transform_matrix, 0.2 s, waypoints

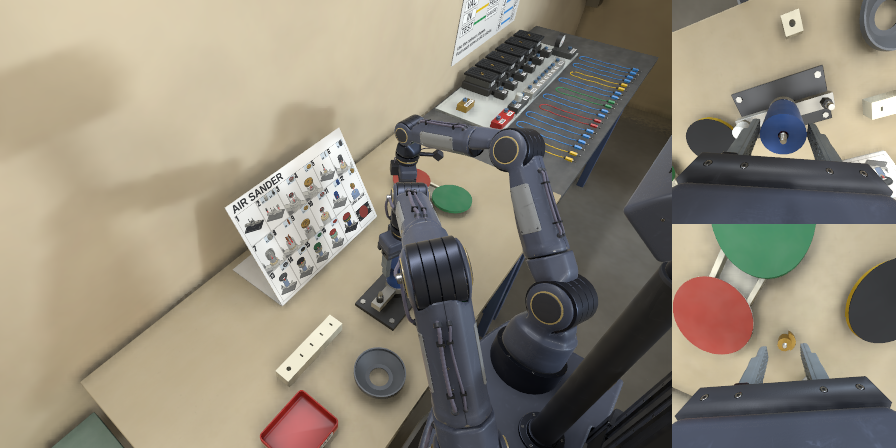R 579 -405 62, 0 0 -100, -65 76 0, 46. L 405 -116 117, 0 0 -100, 39 92 0, 67. Base. Camera 89 508 969, 44 -54 -72, -77 -63 -1
right matrix: -0.762 -0.648 0.000 0.579 -0.648 0.762 -0.002 -0.405 0.001 -0.002 -1.000 0.062; gripper: 0.046
left matrix: -0.921 0.389 0.000 0.405 0.389 0.921 0.002 -0.116 0.001 0.002 -1.000 0.117; gripper: 0.067
base: 0.000 0.000 0.000

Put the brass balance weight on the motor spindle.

right matrix: -0.762 -0.648 0.000 0.579 -0.648 0.762 -0.002 -0.404 0.001 -0.002 -1.000 0.062
left matrix: -0.992 -0.124 0.004 0.406 -0.124 0.992 -0.003 -0.116 -0.003 -0.004 -1.000 0.116
